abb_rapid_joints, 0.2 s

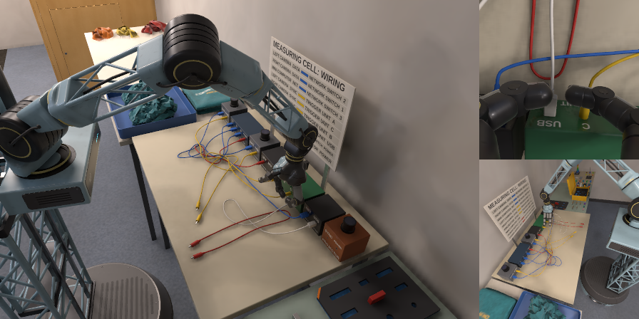R joints 24 59 30 89 -38 48 -81, 775 -53 62, -8 -2 -100, -24 97 0, 12, tips 0 -19 158, 30 119 162, 0 16 160, -30 124 158. Torso joints 607. Base. Camera 413 -843 909, 19 76 -62, 97 -23 1
MoveAbsJ [23.7,58.8,30.2,89.2,-38.1,47.7,-80.8], vmax, fine, tool0;
g_MoveTo 12.2;
Set_thumb [0.0,-19.0,157.8];
Set_index [30.3,118.8,162.2];
Set_middle [0.0,16.4,160.0];
Set_ring [-30.3,123.8,157.8];
Set_torso [606.6];
Set_base [0.0,0.0,0.0];

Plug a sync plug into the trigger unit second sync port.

MoveAbsJ [20.8,54.1,28.0,94.7,-33.5,44.2,-65.7], vmax, fine, tool0;
g_MoveTo 14.8;
Set_thumb [0.0,-21.5,157.8];
Set_index [30.3,121.7,159.2];
Set_middle [0.0,19.4,160.0];
Set_ring [-30.3,126.0,155.8];
Set_base [-0.1,0.0,0.0];
